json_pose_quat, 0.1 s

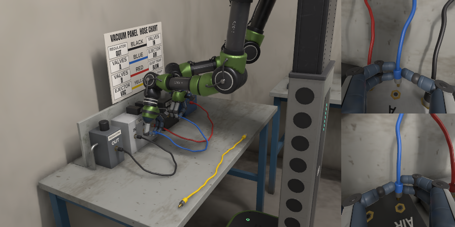R 461 32 866, 0 21 -98, 0 98 21, 9, tips 0 -13 128, 12 12 131, -12 14 131. L 461 228 866, 0 -21 -98, 0 98 -21, 9, tips 0 13 128, 12 -12 131, -12 -14 131. Base. Camera -306 1271 1469, 51 -78 -37, -85 -53 -6
{"right": {"position": [0.461, 0.032, 0.866], "rotation": [0.001, -0.002, 0.994, 0.105], "gripper": 0.009, "thumb": [0.000, -0.013, 0.128], "index": [0.012, 0.012, 0.131], "middle": [-0.012, 0.014, 0.131]}, "left": {"position": [0.461, 0.228, 0.866], "rotation": [0.000, -0.002, -0.994, 0.106], "gripper": 0.009, "thumb": [0.000, 0.013, 0.128], "index": [0.012, -0.012, 0.131], "middle": [-0.012, -0.014, 0.131]}, "base": [0.000, 0.000, 0.000]}

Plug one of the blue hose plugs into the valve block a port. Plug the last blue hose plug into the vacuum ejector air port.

{"right": {"position": [0.467, 0.030, 0.867], "rotation": [0.021, -0.021, 0.994, 0.105], "gripper": 0.000, "thumb": [0.000, -0.009, 0.126], "index": [0.012, 0.007, 0.128], "middle": [-0.012, 0.008, 0.129]}, "left": {"position": [0.467, 0.229, 0.866], "rotation": [-0.015, -0.025, -0.994, 0.104], "gripper": 0.000, "thumb": [0.000, 0.009, 0.126], "index": [0.012, -0.008, 0.128], "middle": [-0.012, -0.008, 0.129]}}
